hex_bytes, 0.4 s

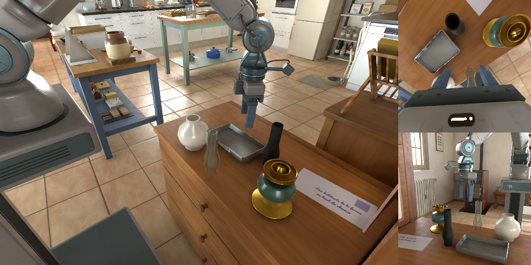R 138 322 547, 0 100 1, -2 1 -100, 70. Camera 533, -1 57 82, 100 1 0

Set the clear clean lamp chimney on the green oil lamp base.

54886E8098008008005D6
